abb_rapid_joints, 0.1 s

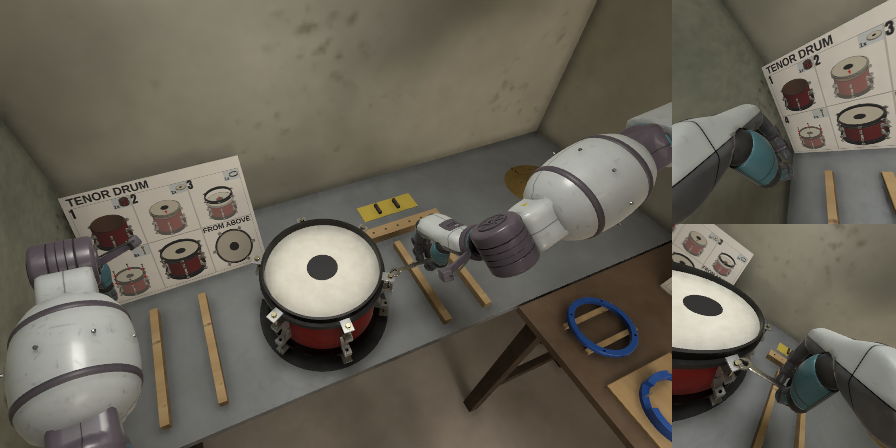R joints 98 64 -116 134 27 -82 106, 533 -279 194, 10 -6 -99, 92 -39 11, 5, tips 21 45 153, 30 70 155, 6 71 155. L joints 72 23 -50 50 38 -60 25, 973 260 181, 0 0 -100, -100 -8 0, 6, tips 21 -45 154, 30 -71 155, 6 -72 154. Torso joints 561. Base. Camera 323 218 877, 47 -47 -75, -71 -70 0
T_ROB_R: MoveAbsJ [97.7,64.2,-115.8,134.4,26.8,-81.9,106.4], vmax, fine, tool0;
T_ROB_R: g_MoveTo 4.9;
T_ROB_R: Set_thumb [20.8,45.0,153.0];
T_ROB_R: Set_index [29.6,69.9,154.6];
T_ROB_R: Set_middle [5.8,70.7,155.1];
T_ROB_L: MoveAbsJ [72.0,23.0,-49.8,50.2,38.2,-60.0,25.0], vmax, fine, tool0;
T_ROB_L: g_MoveTo 6.5;
T_ROB_L: Set_thumb [21.2,-44.6,153.6];
T_ROB_L: Set_index [29.8,-71.3,154.5];
T_ROB_L: Set_middle [5.9,-71.6,154.2];
Set_torso [560.7];
Set_base [0.0,0.0,0.0];

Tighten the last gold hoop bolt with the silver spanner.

T_ROB_R: MoveAbsJ [97.4,63.4,-115.5,134.3,27.0,-82.5,106.8], vmax, fine, tool0;
T_ROB_R: g_MoveTo 0.0;
T_ROB_R: Set_thumb [21.3,52.0,151.1];
T_ROB_R: Set_index [29.4,64.3,152.7];
T_ROB_R: Set_middle [5.9,68.2,154.2];
T_ROB_L: g_MoveTo 6.6;
T_ROB_L: Set_thumb [21.0,-44.0,153.6];
T_ROB_L: Set_index [29.8,-70.8,154.8];
T_ROB_L: Set_middle [5.9,-71.7,154.3];
